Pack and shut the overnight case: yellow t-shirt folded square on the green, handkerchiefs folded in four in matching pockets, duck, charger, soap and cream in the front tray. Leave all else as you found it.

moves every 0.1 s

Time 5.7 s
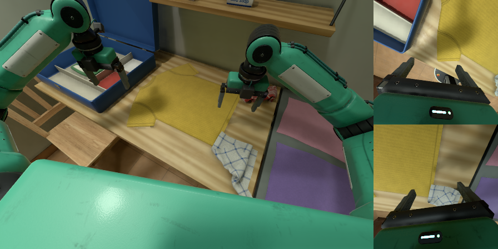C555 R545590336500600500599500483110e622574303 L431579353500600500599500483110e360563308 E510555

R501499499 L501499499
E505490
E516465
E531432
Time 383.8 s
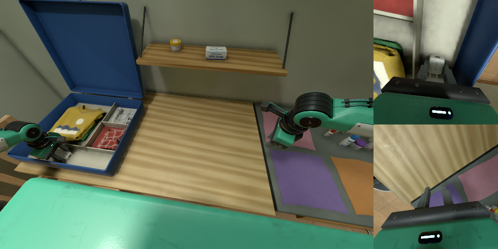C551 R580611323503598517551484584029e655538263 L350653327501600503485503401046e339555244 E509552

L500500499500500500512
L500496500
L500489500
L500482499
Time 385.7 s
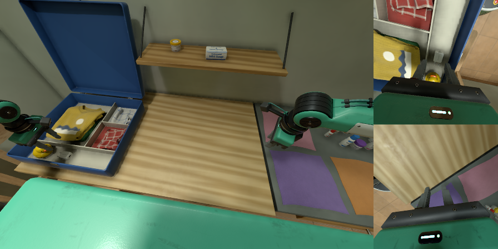C551 R580611322503598517551484584029e655538263 L355626329502600505488506401048e340556235 E509552

hold
hold
hold
L515490503501496500505e500504506
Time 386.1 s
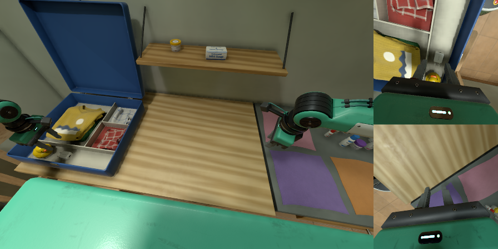C551 R580611323503598517551484584029e655538263 L356626329502600505489506401048e340556235 E509552

L529482508502492499509
L535477511503490498500
L537477512503490498505
L539477513502491498500
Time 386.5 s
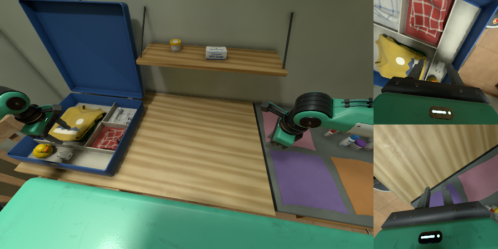C551 R580611323503598517551484584029e655538263 L371616335503599510504510401062e339556240 E509552

L540478513502491498504
L540477513503490498500
L541477512503490498505
L543476513502491498500
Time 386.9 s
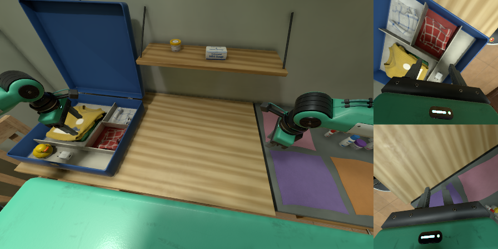C551 R580611322503598517551484584029e655538263 L389607340503599514519513403071e339554251 E509552

L543477514502491498504
L544476516503490498500
L544475515503490498505
L544476514503491498500
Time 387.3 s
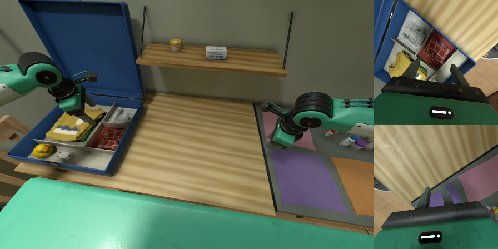C551 R580611322503598517551484584029e655538263 L407597347504598518533516407080e341550267 E509552

L544477514503491498504
L544477513502490498500e516481544
L544477512501489497503e518479543
L545476512501489497500
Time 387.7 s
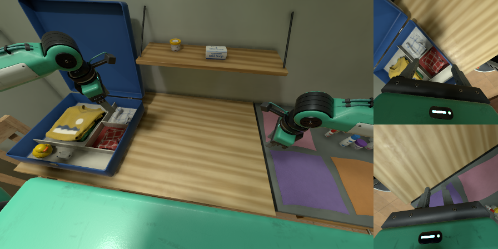C551 R580611322503598517551484584029e655538263 L426587353504598521548517414087e347542286 E509552

L545477511501489497504
L546476512501489496500
L546476514501489496504
L546478514500489497500
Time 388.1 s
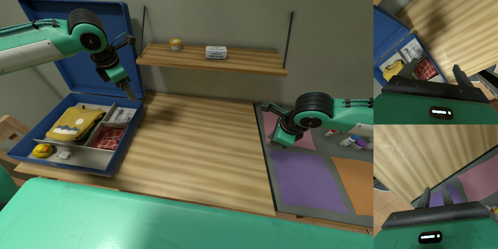C551 R580611322503598517551484584029e655538263 L446577359504597523562515423095e359534304 E509552

L546478514501489497504e536479537
L546479514501489497500e537478533
L546479515501489497504e539480531
L546481516501489496500e541483529
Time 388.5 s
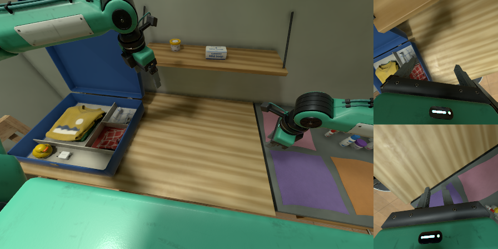C551 R580611322503598517551484584029e655538263 L466568366504597524575513435103e375525319 E509552

L545483517501489496503
L545482517501489497500
L545482517501488497504
L543484518502488497500
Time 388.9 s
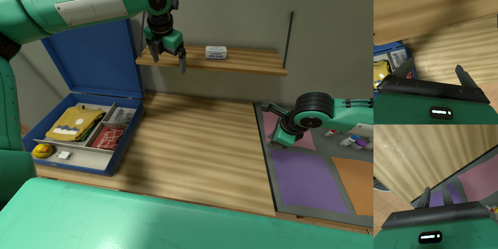C551 R580611322503598517551484584029e655538262 L486561374504597526586510449110e393519329 E509552

L539486518502489497500e541489515
L538487520500490497500e542490513
L538488521500490497500e545493513
L540490523500490498500e548495511
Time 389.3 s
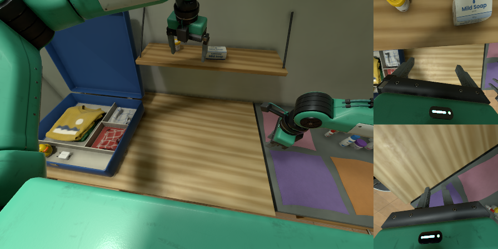C551 R580611322503598517551484584029e655538262 L503556383504596526593507464110e412514335 E509552

L541490523499490498500
L540489523499490498500
L537489523500490497500
L533491523500490497500
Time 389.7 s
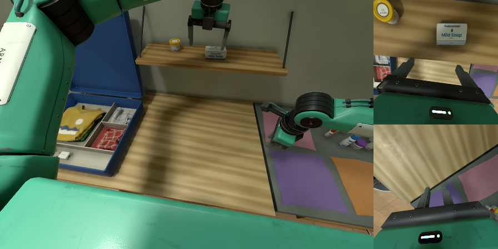C551 R580611322503598517551484584029e654538262 L519552392502597525597504477110e434513338 E509552

L529493522500490498500
L522496521499492498500
L516500521499493498500
L510505520499495499500e532507497
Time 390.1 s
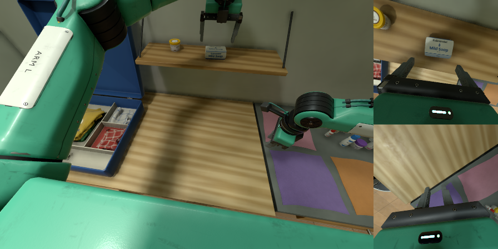C551 R580611322503598517551484584029e654538262 L530551403502597523600500490110e452515338 E509552

L507510518499497499500
L506511516499498499500
L505510513499498500500
L502505506
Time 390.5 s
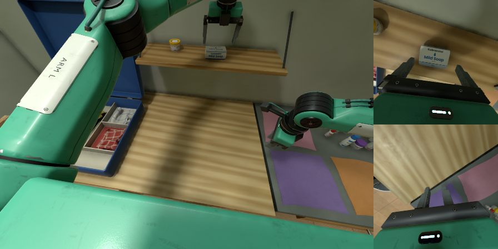C551 R580611322503598517551484584029e654538262 L533556410501598520600500494110e463519337 E509552

L500501501
hold
hold
hold
hold
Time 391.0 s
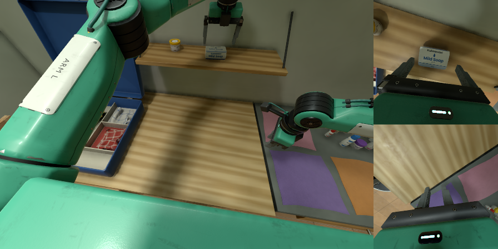C551 R580611322503598517551484584029e654538262 L534556410501598521600500494110e464519337 E509552

L497500498
hold
hold
hold
hold
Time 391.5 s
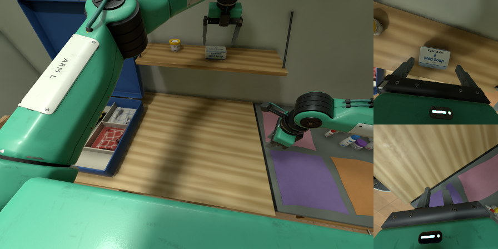C551 R580611322503598517551484584029e654538262 L533556410501598521600500494110e463519337 E509552

L497502499
L496506499
L495508499
L496509500
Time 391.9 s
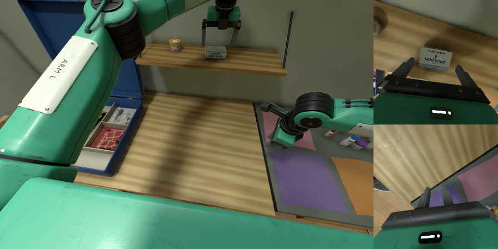C551 R580611322503598517551484584029e654538262 L532559410501598521600500494110e462520338 E509552

L498511500
L499513501
L499515502
L499515503
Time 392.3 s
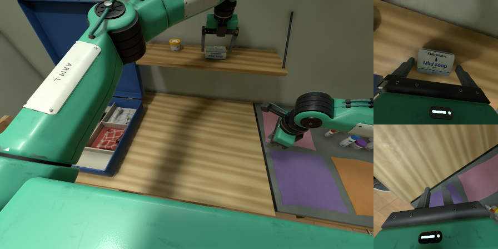C551 R580611322502598517551484584029e654538262 L532565412501598521600500494110e461524339 E509552

L499511502
L499507500
L499504499
hold
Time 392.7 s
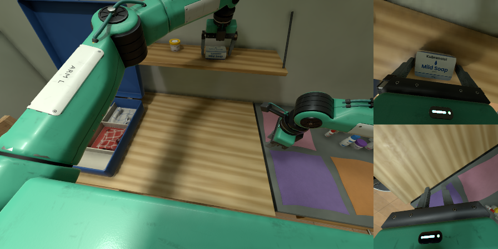C551 R580611322503598517551484584029e654538262 L533568412501598521600500494110e461526340 E509552

hold
L498498499500500499495
hold
L498499499500500500495
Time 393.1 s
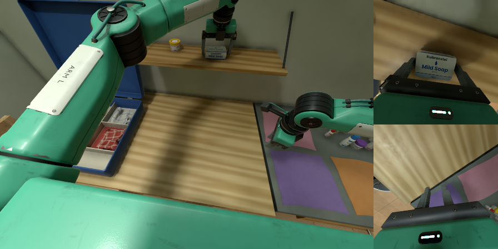C551 R580611322503598517551484584029e654538262 L533568412502598521600499494100e461526340 E509552

L499499498
L499499498500500500495
hold
L498499499500500500495
